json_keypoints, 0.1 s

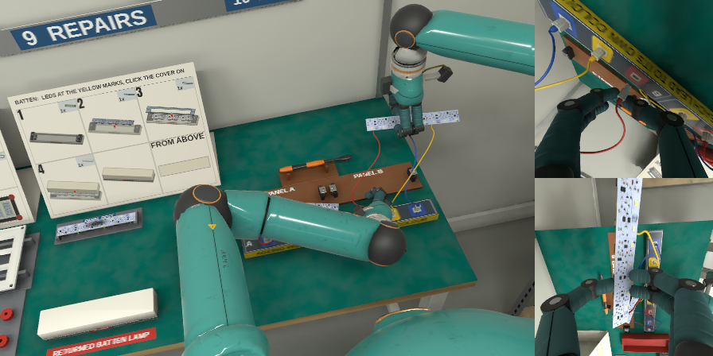R 584 -142 205, 5 -4 -100, -100 0 -5, 16, tips 0 -19 129, 12 14 131, -12 14 130. L 498 -43 63, 76 -11 -64, -29 83 -48, 11, tips 0 6 142, 12 -14 143, -12 -29 147. Base. Camera -82 176 910, 65 -3 -76, -17 -98 -10
{"right": {"points": [578.3, -136.6, 325.2, 602.0, -141.8, 206.3, 566.1, -141.9, 204.5], "thumb": [0.0, -18.8, 129.5], "index": [11.5, 14.1, 130.6], "middle": [-11.5, 14.4, 130.4]}, "left": {"points": [406.5, -29.7, 140.1, 493.3, -30.3, 56.0, 502.1, -55.6, 70.8], "thumb": [0.0, 6.3, 141.9], "index": [11.5, -13.7, 143.2], "middle": [-11.5, -29.1, 146.8]}, "base": [0.0, 0.0, 0.000]}

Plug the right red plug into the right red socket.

{"right": {"points": [578.3, -136.7, 325.2, 594.5, -143.0, 206.0, 573.5, -143.0, 205.0], "thumb": [0.0, -15.2, 127.9], "index": [11.5, 12.0, 129.7], "middle": [-11.5, 9.4, 127.7]}, "left": {"points": [406.3, -24.2, 132.6, 495.4, -33.8, 52.1, 500.0, -50.7, 61.7], "thumb": [0.0, 0.6, 139.0], "index": [11.5, -4.7, 139.4], "middle": [-11.5, -28.7, 146.7]}}
